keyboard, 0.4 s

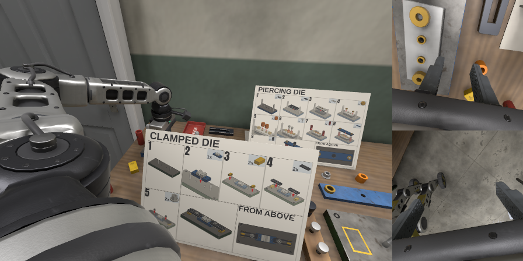R 494 156 -286, 0 100 0, 62 0 -79, 110. L -116 424 503, 0 100 1, -29 1 -96, 40. Base. Head 52 36. Camera 525, 0 58 81, 100 0 0

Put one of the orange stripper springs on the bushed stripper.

L> a49 f8 s38 q2 z8
